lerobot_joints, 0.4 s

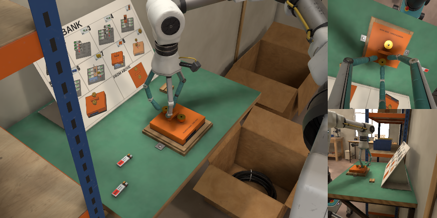R joints 118 54 -113 106 -79 82 155, 495 -215 913, 0 0 -100, 29 96 0, 35, tips 0 -24 199, 21 12 199, -21 12 199. Torso joints 281. Camera 94 429 1582, 40 -63 -66, -85 -53 -1
{"j1.pos": 117.6, "j2.pos": 54.5, "j3.pos": -113.1, "j4.pos": 106.3, "j5.pos": -79.4, "j6.pos": 81.9, "j7.pos": 155.3, "grip.pos": 20, "thumb_x.pos": 0.0, "thumb_y.pos": -23.9, "thumb_z.pos": 199.0, "index_x.pos": 20.9, "index_y.pos": 12.1, "index_z.pos": 199.4, "middle_x.pos": -21.0, "middle_y.pos": 12.1, "middle_z.pos": 199.3, "t1.pos": 280.8}

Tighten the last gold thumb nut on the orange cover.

{"j1.pos": 117.2, "j2.pos": 54.7, "j3.pos": -111.5, "j4.pos": 106.2, "j5.pos": -79.3, "j6.pos": 83.2, "j7.pos": 106.9, "grip.pos": 21, "thumb_x.pos": 0.0, "thumb_y.pos": -23.3, "thumb_z.pos": 198.9, "index_x.pos": 21.1, "index_y.pos": 12.1, "index_z.pos": 199.3, "middle_x.pos": -21.2, "middle_y.pos": 12.3, "middle_z.pos": 199.3, "t1.pos": 279.3}
